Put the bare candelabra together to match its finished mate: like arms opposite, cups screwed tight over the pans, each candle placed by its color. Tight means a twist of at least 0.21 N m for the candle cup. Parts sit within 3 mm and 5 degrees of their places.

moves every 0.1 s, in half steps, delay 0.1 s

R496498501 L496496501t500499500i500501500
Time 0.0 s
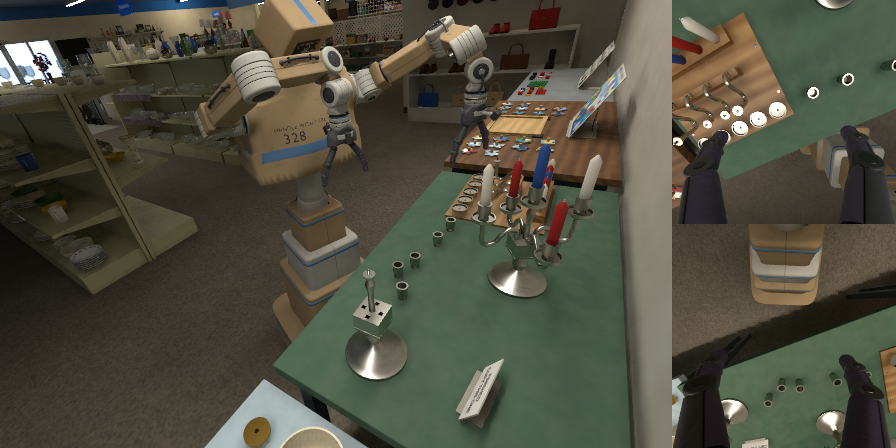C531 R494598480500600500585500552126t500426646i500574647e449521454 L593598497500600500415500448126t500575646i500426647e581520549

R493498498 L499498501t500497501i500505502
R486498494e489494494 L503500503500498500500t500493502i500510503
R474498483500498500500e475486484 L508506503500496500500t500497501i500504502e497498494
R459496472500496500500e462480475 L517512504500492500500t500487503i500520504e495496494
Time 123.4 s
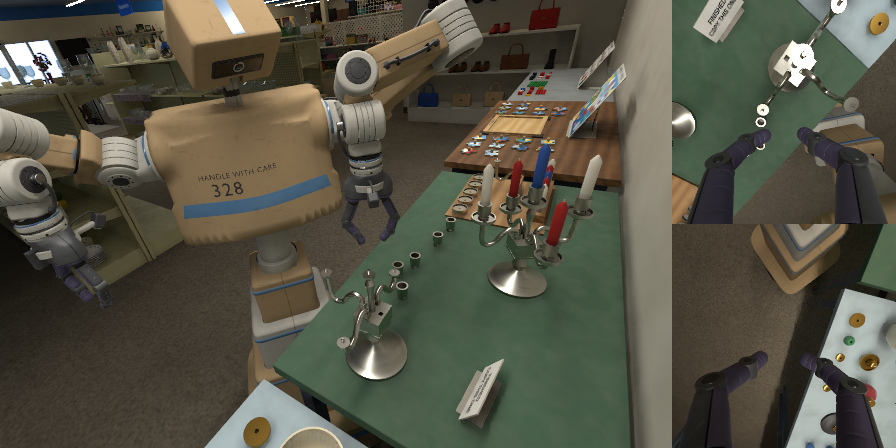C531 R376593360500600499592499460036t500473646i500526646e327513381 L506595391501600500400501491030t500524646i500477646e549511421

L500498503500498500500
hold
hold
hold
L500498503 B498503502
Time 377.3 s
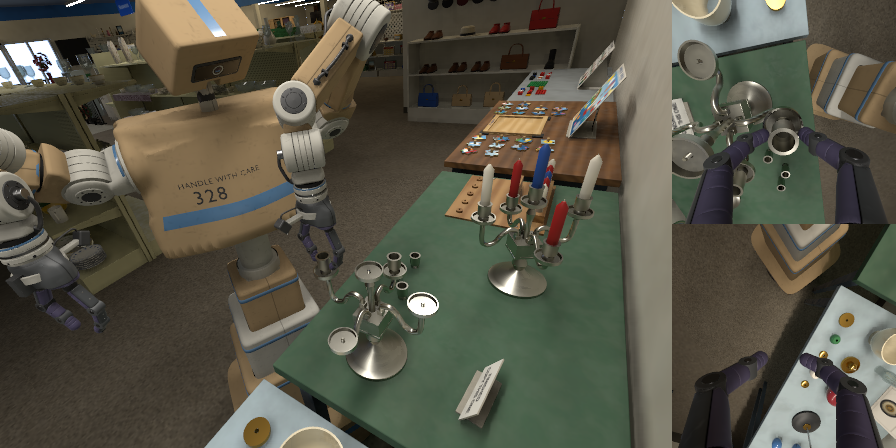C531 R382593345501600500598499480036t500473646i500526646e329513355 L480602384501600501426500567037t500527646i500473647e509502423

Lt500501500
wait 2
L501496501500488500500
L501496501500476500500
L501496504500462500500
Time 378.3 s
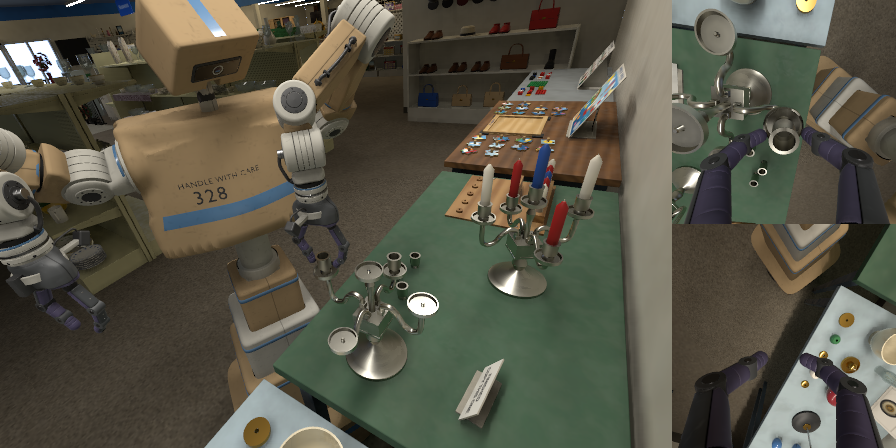C531 R382593345501600500598499480036t500473646i500526646e329513355 L480602384500600501403500525040t500528646i500472647e512504422

L501498501499394499500e510512493
L500498503499394499500e509510495
L501498504500396500500e510512493
L501498504500396500500
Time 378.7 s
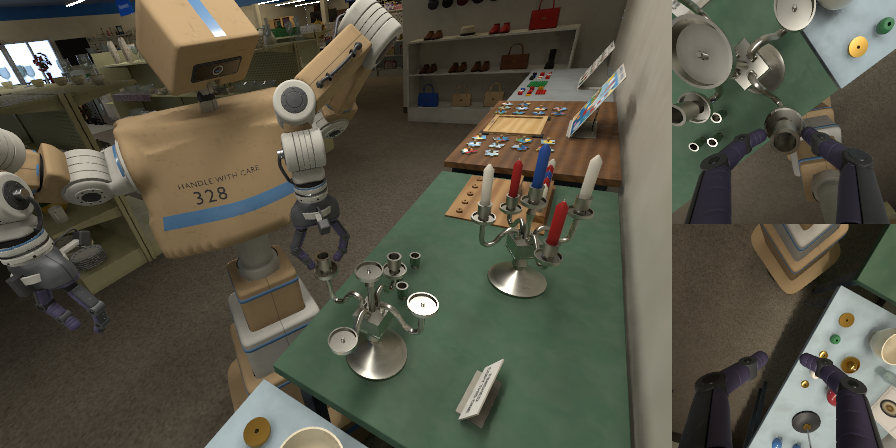C531 R382593345501600500598499480036t500473646i500526646e329513355 L480602384500600501409501460040t500528646i500472647e513506421

L501498501500394500500
L501498501499396499500
L500498503499394499500
L500498506500394500500
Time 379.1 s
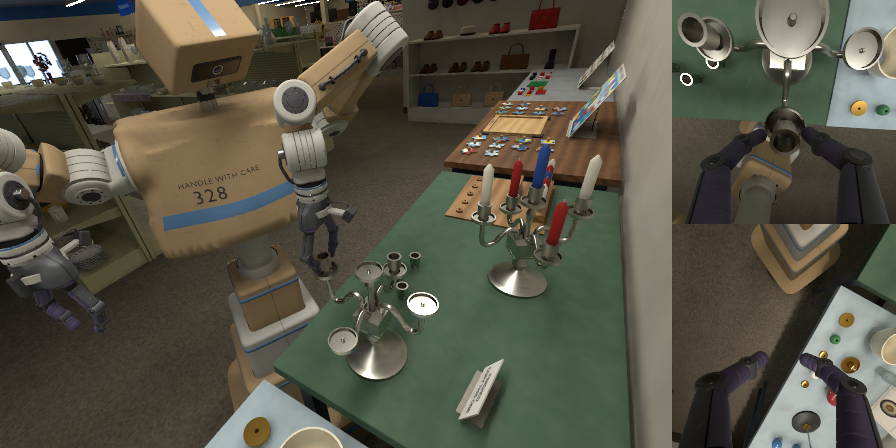C531 R382593345501600500598499480036t500473646i500526646e329513355 L480602383500600501461500408040t500528646i500472647e516509420

L501498504500394500500e505512493
L501498501500394500500e503510495
L500498503500398500500
L500498503500414500500
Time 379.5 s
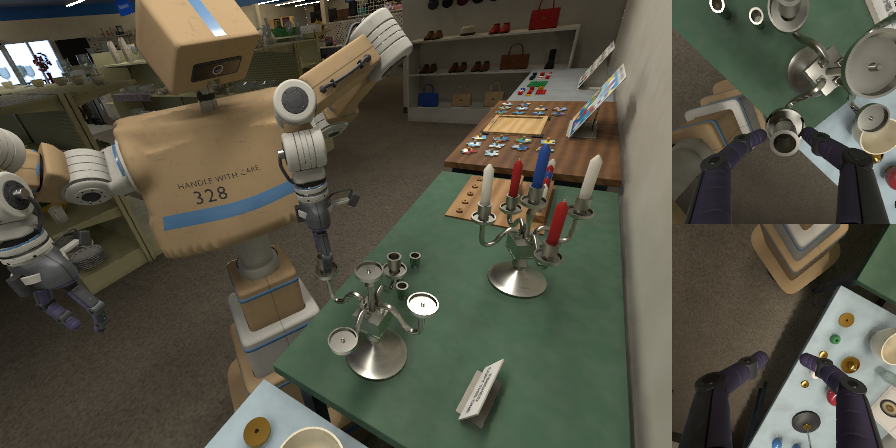C531 R382593345501600500598499480036t500473646i500526646e329513355 L480602384500600500535500406040t500528646i500472647e518511419

L501498504500440500500
L500498503500468500500
hold
L500498503500498500500
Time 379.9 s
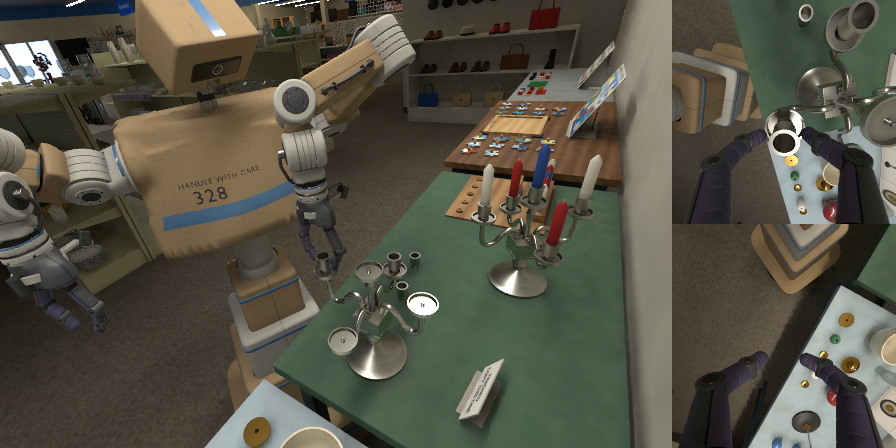C531 R382593345501600500598499480036t500473646i500526646e329513355 L480602384500600500573500432040t500528646i500472647e519514418

hold
hold
Lt500494500i500505500
hold
Li500505500
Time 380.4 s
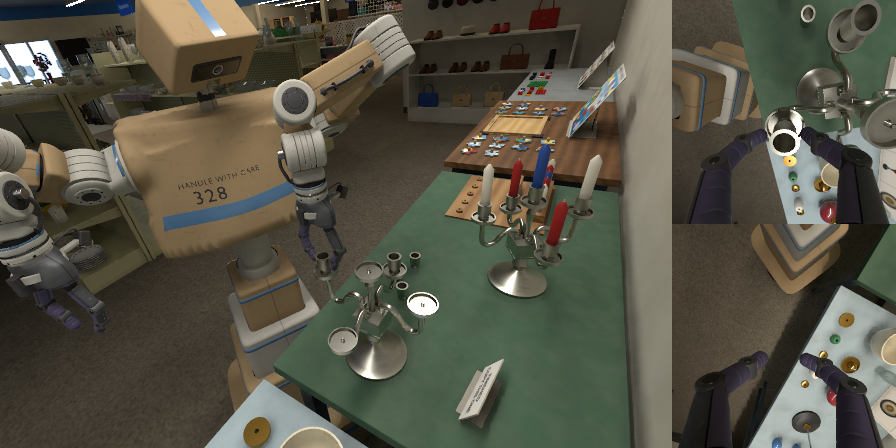C531 R382593345501600500598499480036t500473646i500526646e329513355 L480602384500600500574500433035t500526646i500474647e519514418

Lt500494500i500505500
Lt500499500i500505500
Li500505500
Lt500493498i500508498
Lt500483493i500521491
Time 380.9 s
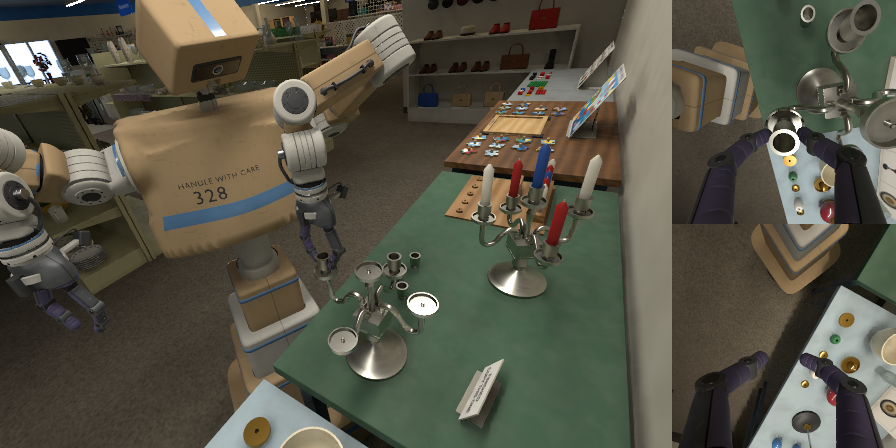C531 R382593345501600500598499480036t500473646i500526646e329513355 L480602384500600500574500433027t500523647i500479647e519514418

Lt500474488i500533483
Lt500473487i500535481
Lt500473488i500535481
Lt500476490i500532484
Lt500482493i500524490
hold
Lt500480492i500527488
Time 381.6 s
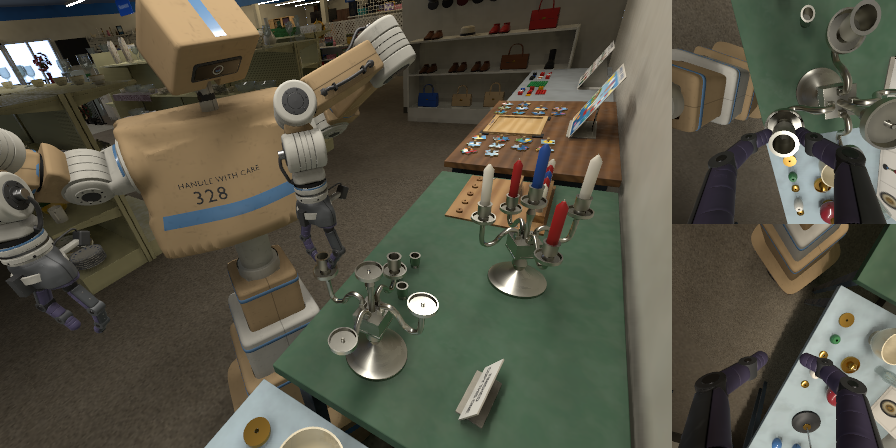C531 R382593345501600500598499480036t500473646i500526646e329513355 L480602384500600500574500433023t500520646i500480646e519514418

L501496504500502500500t500481493i500526489
L501496504500508500500t500478491i500529486
L501498504500514500500t500476489i500532484
L500498503500518500500t500481492i500525489
L500496503500520500500t500487496i500516494
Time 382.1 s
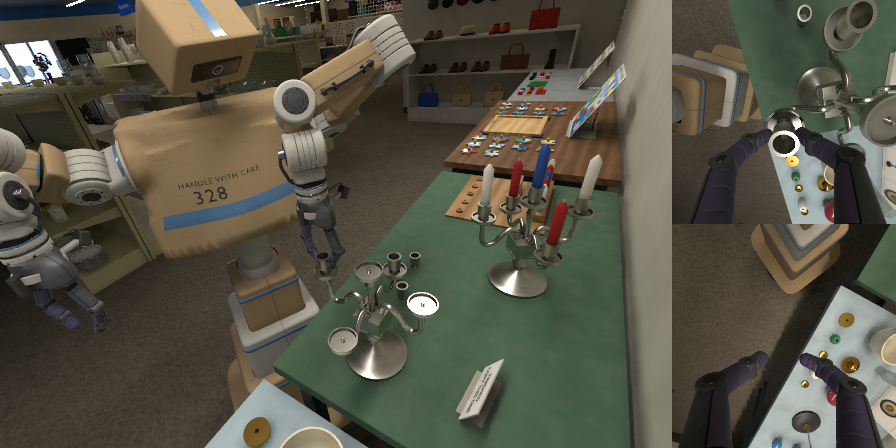C531 R382593345501600500598499480036t500473646i500526646e329513355 L480602384500600500570500429023t500520646i500481646e519513418

L500496503500520500500
L500498503500520500500
L500498503500520500500
L501498504500520500500
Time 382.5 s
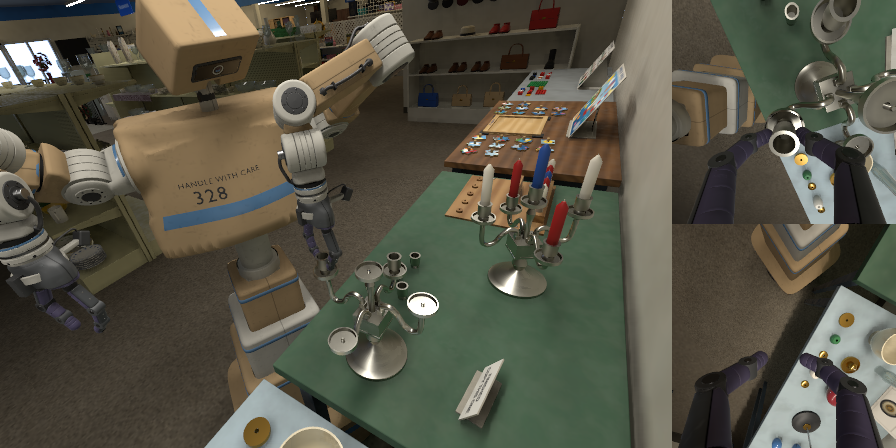C531 R382593345501600500598499480036t500473646i500526646e329513355 L480602384500600501559501420024t500521646i500480646e518513418

L501498504499518501500
L501496504499518501500
L500496503500520500500
L500498503500520500500
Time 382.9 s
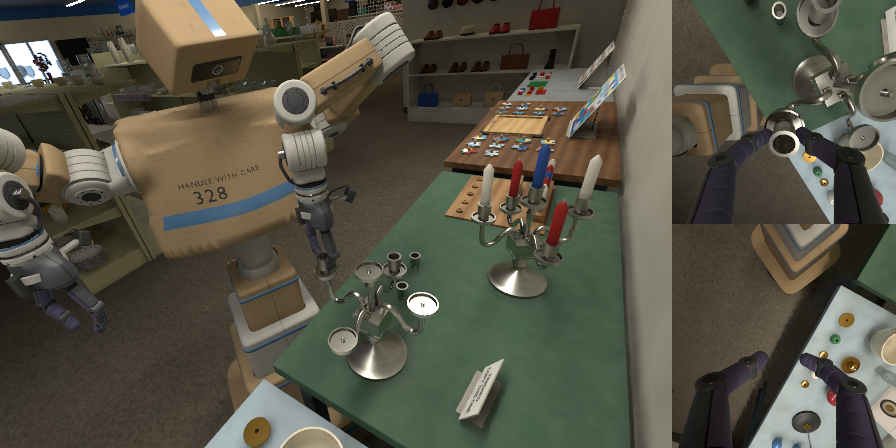C531 R382593345501600500598499480036t500473646i500526646e329513355 L481602384500600500548500412024t500521646i500480646e518513419

L500498503500518500500
L501498504500518500500
L500498503500520500500
L500498503500520500500e494492503
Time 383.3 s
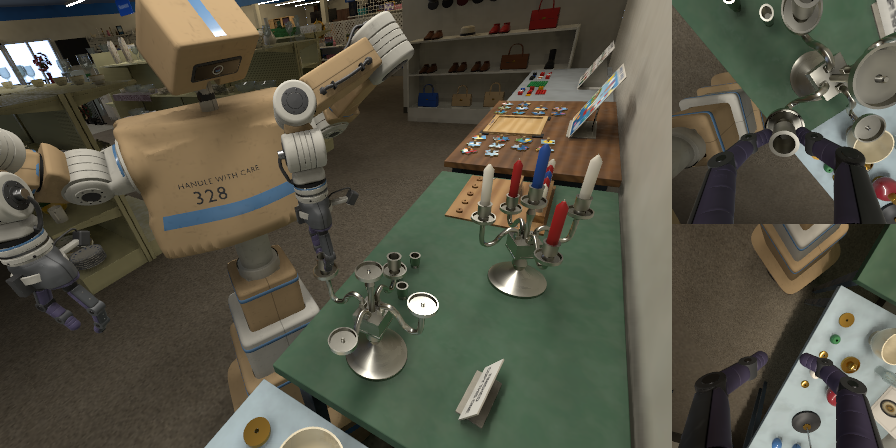C531 R382593345501600500598499480036t500473646i500526646e329513355 L480602384500600501535501406024t500521646i500480646e518512418

L500498503500520500500t500485495i500519493
L500498506500520500500t500487495i500517494
L501498504500520500500t500485495i500519493
L500496503500520500500t500483493i500522491
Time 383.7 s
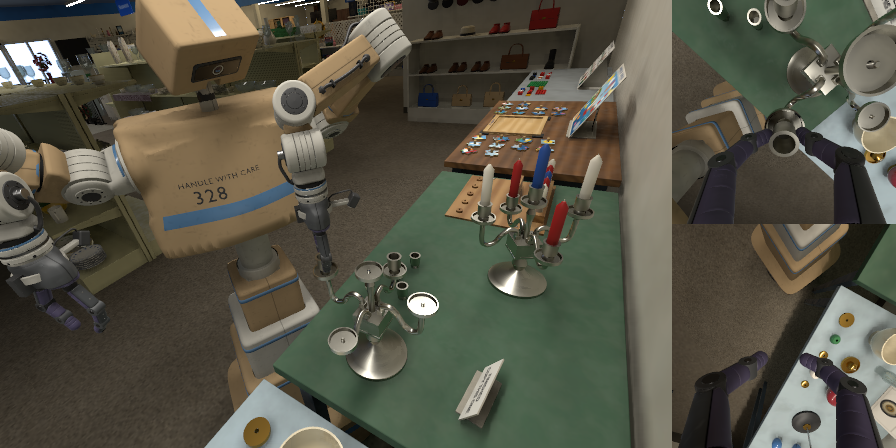C531 R382593345501600500598499480036t500473646i500526646e329513355 L480602384500600501522501402024t500521646i500480646e517511419

L498496504500520500500t500480492i500526489
L498498504499518501500t500478490i500529486
L498498504499520501500t500475489i500532484
L498496504500520500500t500473487i500535481
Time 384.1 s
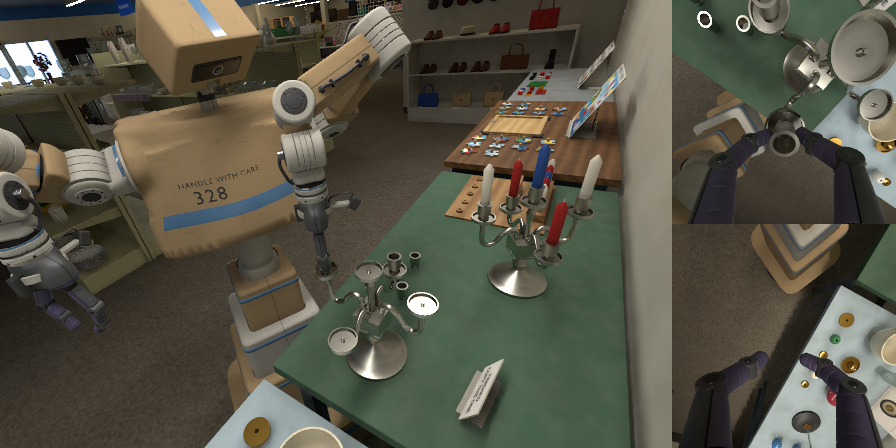C531 R382593345501600500598499480036t500473646i500526646e329513355 L480602383500600501508500400023t500520646i500481646e517510419

L498496504500520500500
L498496504500520500500
L498496504500520500500
L498496504501520501500
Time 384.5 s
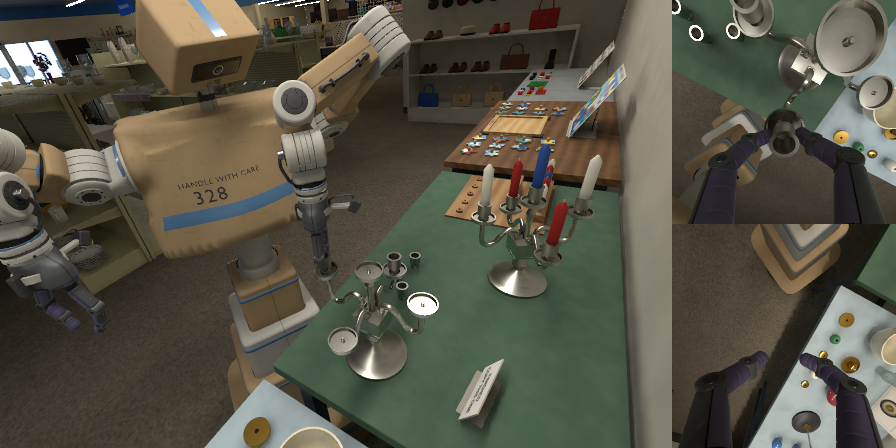C531 R382593345501600500598499480036t500473646i500526646e329513355 L481602383500600500494500400023t500520646i500481646e516510419

L498496504500520503500
L498496504499520501500
L497496505500520500500
L497496505500520500500
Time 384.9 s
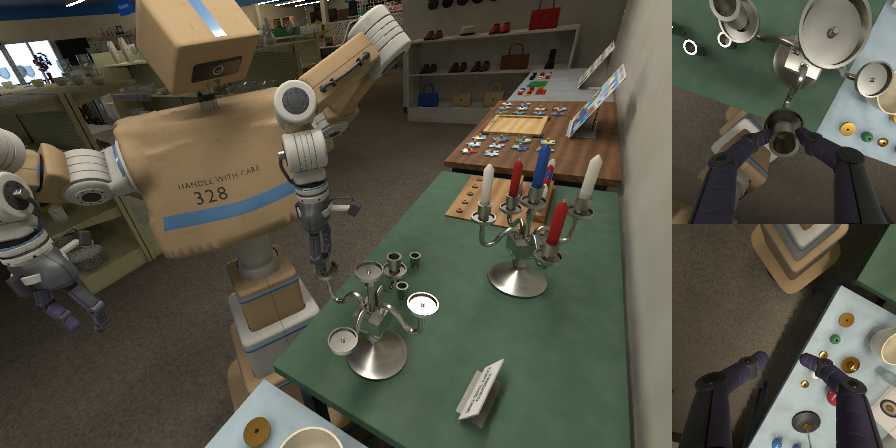C531 R382593345501600500598499480036t500473646i500526646e329513355 L481602383500600500480500402023t500520646i500481646e516510420

L497496505500520500500
L497496505500520500500
L497496505501520501500
L498496504500520503500
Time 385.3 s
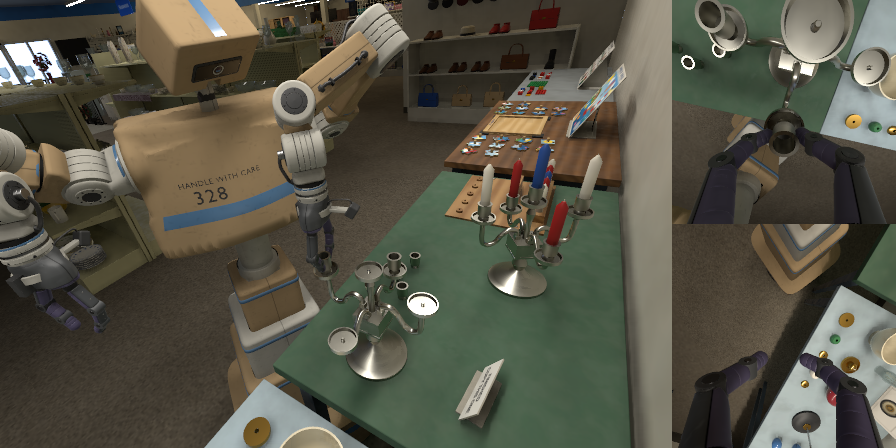C531 R382593345500600500598499480036t500473646i500526646e329513355 L481602383501600501467501406023t500520646i500481646e516509420

L498496504499520501500
L497496505500520500500
L497496505500520500500
L498498504500520500500
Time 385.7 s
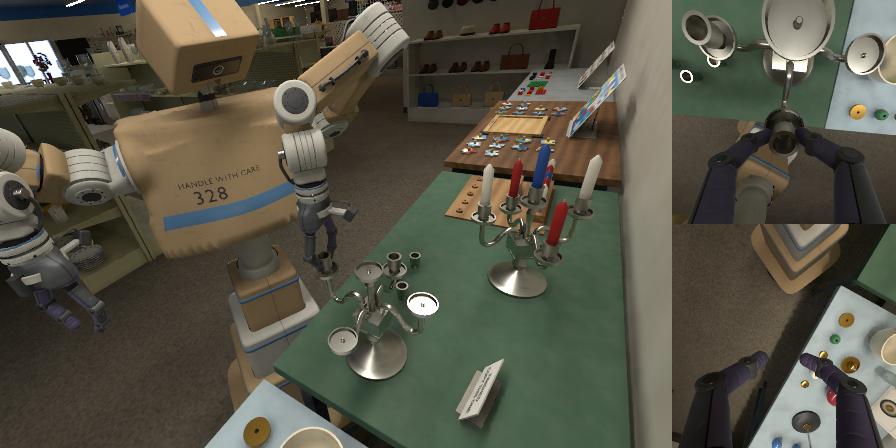C531 R382593345501600500598499480036t500473646i500526646e329513355 L481602383500600501454501411023t500520646i500481646e516509420

L498498504500516500500
L500498503500510500500
L500498503499508501500
L500498503499506501500
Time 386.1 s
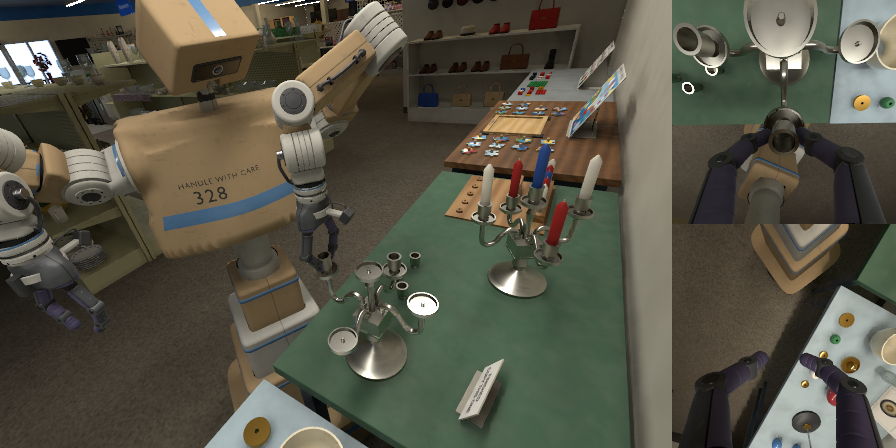C531 R382593345501600500598499480036t500473646i500526646e329513355 L480602384501600501444501417022t500520646i500481646e515508420

L500498503500506500500
L500498503500508500500
L500498503500512500500
L501498504499516501500e497494503
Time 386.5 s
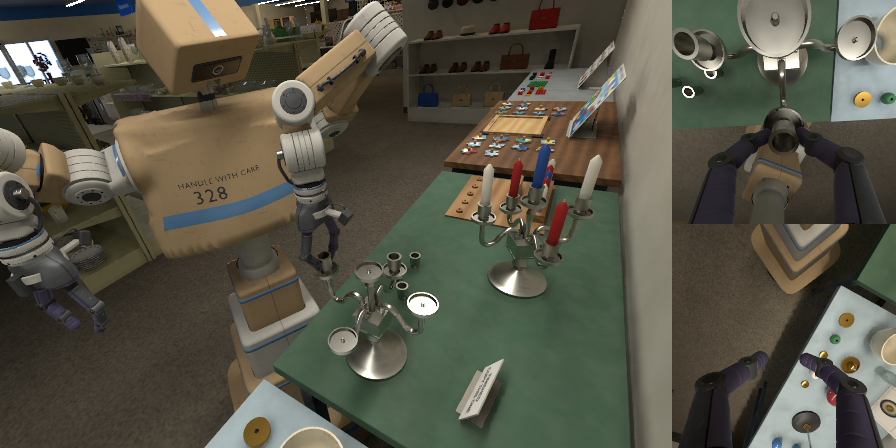C531 R382593345501600500598499480036t500473646i500526646e329513355 L480602384501600501441501419022t500519646i500481646e515508420

L501498504499514501500
L500498503500512500500
L500498503500508500500
L501498501500508500500
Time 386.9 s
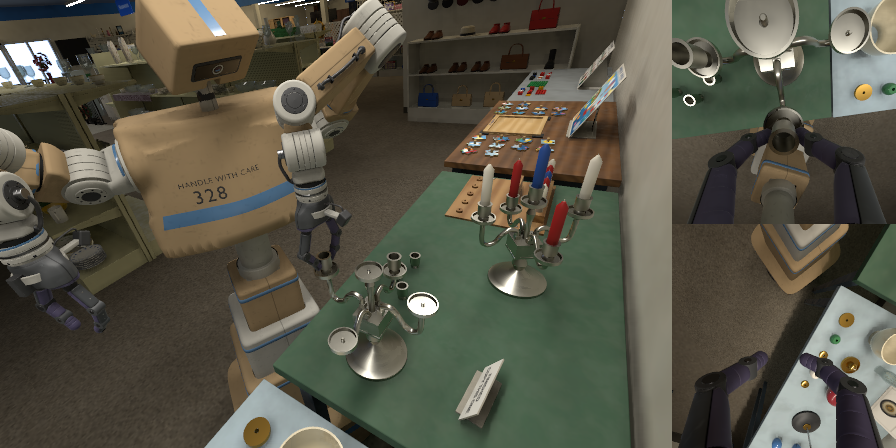C531 R382593345501600500598499480036t500473646i500526646e329513355 L480602384500600501434501425022t500519646i500481646e515507420

L501498501500508500500
L500498503500508500500
L500498503499508501500
L500498503499508501500
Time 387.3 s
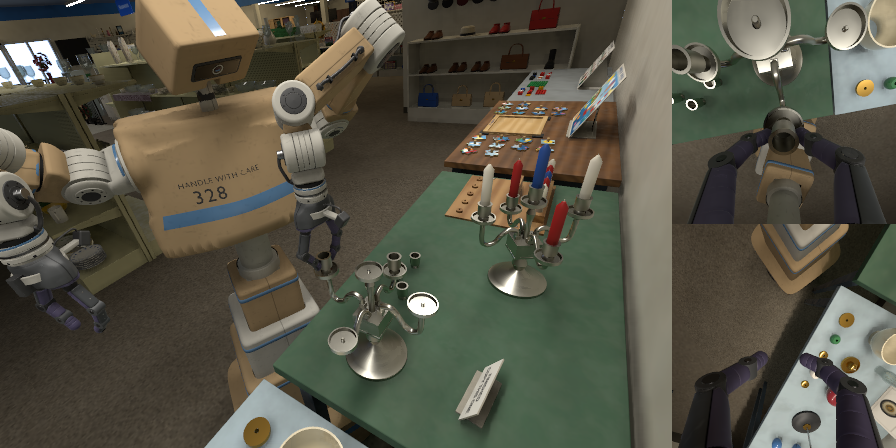C531 R382593345501600500598499480036t500473646i500526646e329513355 L480602384501600501431501428022t500519645i500480646e514507420

L501498501500506500500
L501498501500508500500
L500498503500508500500
L501498504499508501500
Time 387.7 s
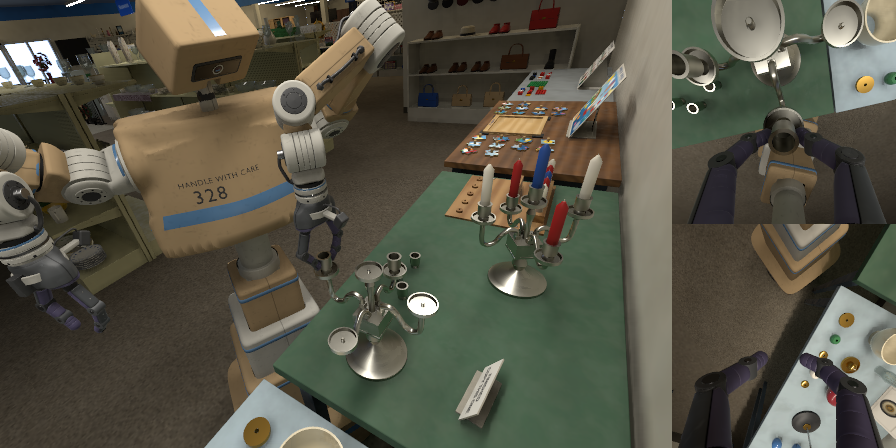C531 R382593345501600500598499480036t500473646i500526646e329513355 L480602384500600501428501431022t500519645i500480646e514507420

L501498504499508501500
L500498503500508500500
L500498503500508500500
L500498503500508500500
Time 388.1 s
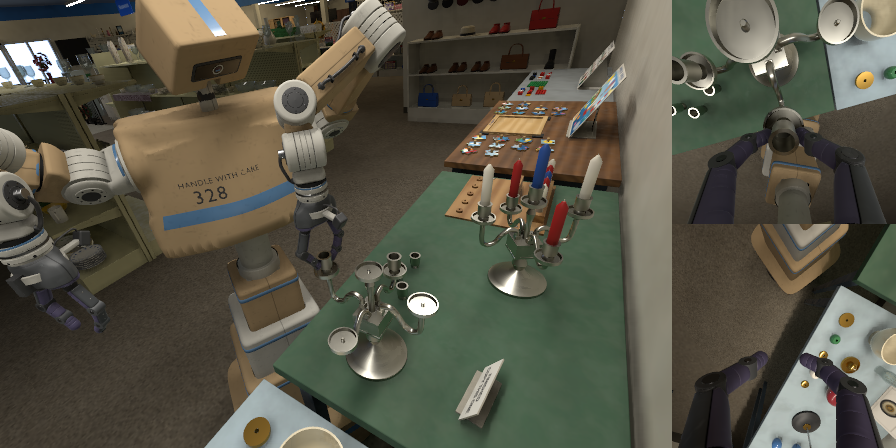C531 R382593345501600500598499480036t500473646i500526646e329513355 L480602384500600501424501435022t500519645i500480646e514507421

L500498503500508500500
L500498503500508500500
L500498503499508501500
L500498503499508501500
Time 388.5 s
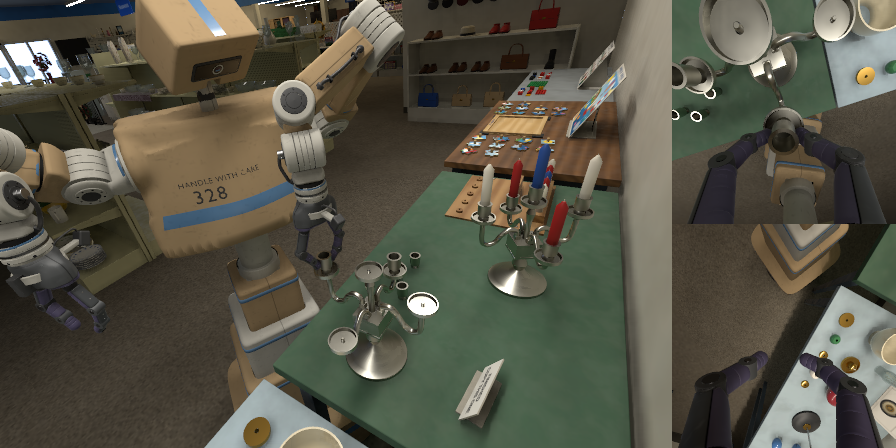C531 R382593345501600500598499480036t500473646i500526646e329513355 L480602384500600501421501438022t500519645i500480646e514507421

L500498503500508500500
L500498503500508500500
L500498503500508500500
L500498503499508501500
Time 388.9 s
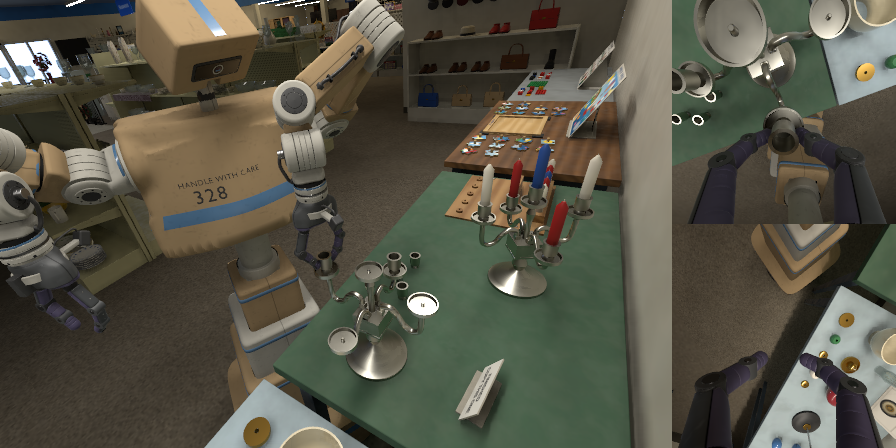C531 R382593345501600500598499480036t500473646i500526646e329513355 L480602384500600501419501442022t500519645i500480646e514507421

L500498503499508501500
L500498503500508500500t500475489
L500498503500508500500
L500498503500508500500
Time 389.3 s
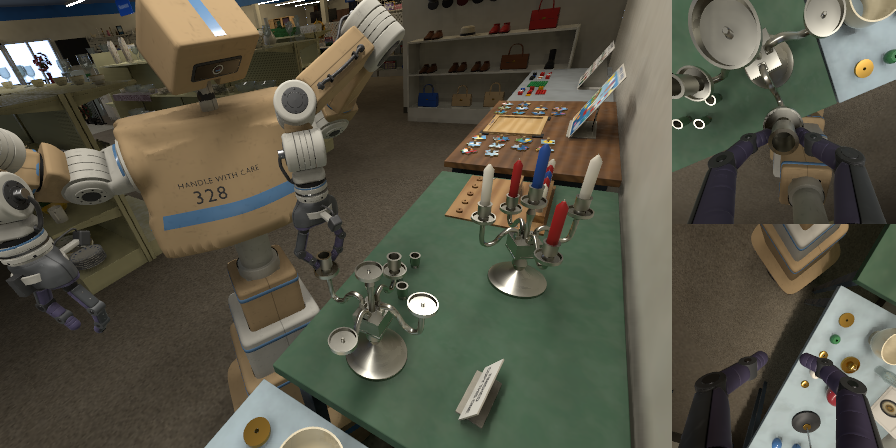C531 R382593345501600500598499480036t500473646i500526646e329513355 L480602384500600501416501446022t500519645i500480646e514506421

L500498503500508500500
L500498503500508500500
L500498503499508501500
L501498501499508501500
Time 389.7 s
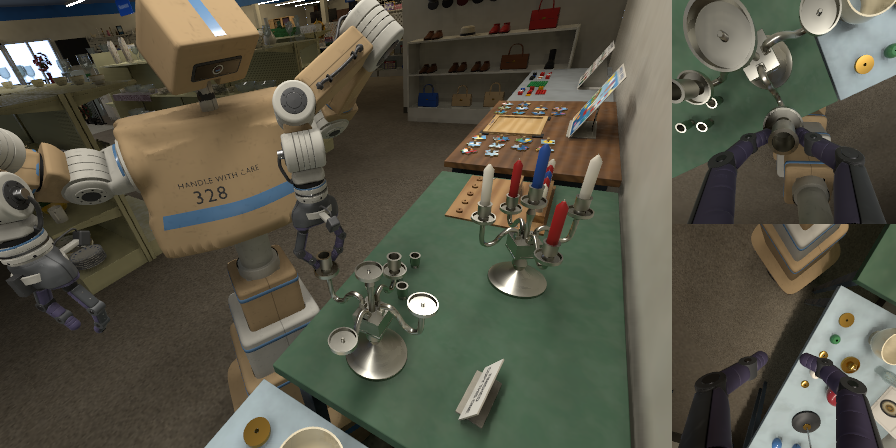C531 R382593345501600500598499480036t500473646i500526646e329513355 L480602384500600501414501449022t500519646i500480646e514506421

L500498503500500500500
hold
L500498503
hold
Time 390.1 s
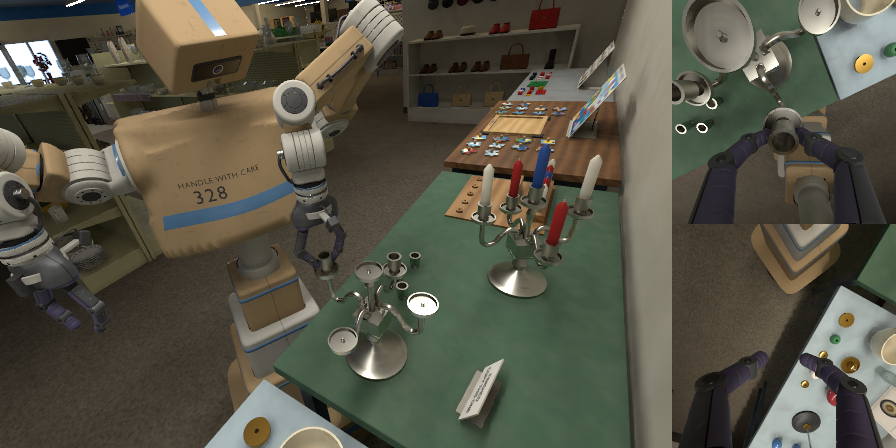C531 R382593345501600500598499480036t500473646i500526646e329513355 L480602384500600501414501450022t500519646i500480646e514506421

hold
L501498504500506500500
L500498503500510500500
L500498503500512500500
L500498503500510500500
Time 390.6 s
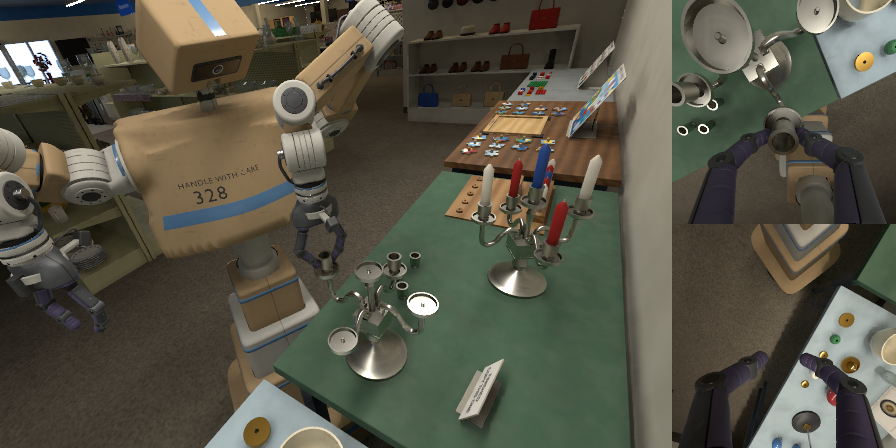C531 R382593345501600500598499480036t500473646i500526646e329513355 L480602384500600501412501452022t500519646i500480646e514506421

hold
L500498503499504501500
hold
hold
